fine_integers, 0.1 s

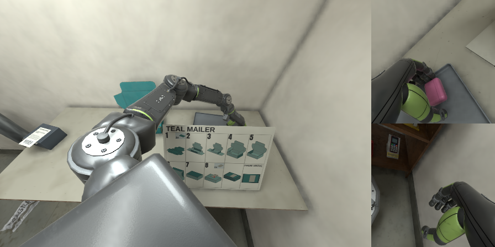R 115 -329 601, 0 0 -100, 98 19 0, 42, tips 15 18 124, 21 75 125, 4 75 125, -13 76 122, -27 78 109. L 593 213 847, -5 -3 -100, -58 81 0, 66, tips 15 -6 125, 21 -87 126, 4 -88 126, -13 -88 122, -27 -90 109. Base. Head 49 49. Camera 74 58 1443, 44 50 -75, 75 -66 0
11506,-32855,60085,-19996,-24209,-40,4174,1497,1819,12395,2094,7483,12534,415,7502,12506,-1275,7571,12166,-2737,7754,10937,59303,21336,84743,9471,-29379,240,6625,1487,-630,12462,2110,-8740,12552,404,-8770,12553,-1269,-8831,12177,-2743,-9005,10892,0,0,0,8479,8501

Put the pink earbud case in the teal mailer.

11508,-32853,60087,-20005,-24220,-34,4198,1509,1798,12396,2170,7526,12537,414,7497,12510,-1276,7555,12163,-2722,7826,10925,59230,21426,84228,9476,-29379,238,6658,1499,-599,12462,2109,-8757,12551,418,-8721,12552,-1273,-8863,12158,-2741,-9002,10894,-13,14,1,8471,8501
